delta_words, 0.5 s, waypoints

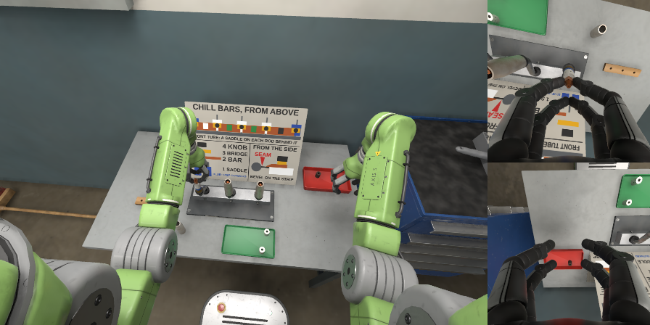R 324 620 342, 0 100 0, -100 0 8, 40, tips 18 -28 147, 18 28 147, -18 28 146, -18 -28 146. L -165 661 406, 0 100 0, -100 0 -6, 9, tips 18 12 146, 18 -13 146, -18 -5 147, -18 6 147. Base. Head 5 55. Camera 1645, 0 82 57, 100 0 0

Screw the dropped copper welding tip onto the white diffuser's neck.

R right 0t500500500i500500500m500500500r500500500 L right 7 near 1 cw 22 close 9t500490495i500513495m500515493r500485493 B500500500 E500500
